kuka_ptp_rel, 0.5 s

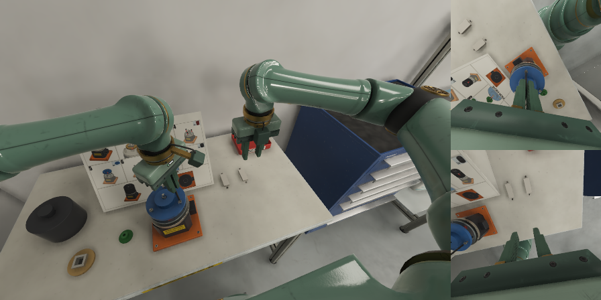R joints 85 47 -79 113 126 -118 107, 422 -202 260, 0 0 -100, -2 -100 0, 30. L joints 89 19 -88 106 121 -110 -15, 393 27 244, 0 -1 -100, -68 74 -1, 4. Torso joints 411. Base. Camera 120 -25 629, 66 -21 -72, -31 -95 0

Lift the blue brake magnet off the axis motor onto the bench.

R: PTP_REL {A1 -0.13, A2 0.00, A3 0.01, A4 -0.04, A5 -0.13, A6 0.06, A7 -0.08}
L: PTP_REL {A1 -7.94, A2 -1.01, A3 8.24, A4 -0.28, A5 0.23, A6 -11.34, A7 -49.29}
L: GRIP(0.0)
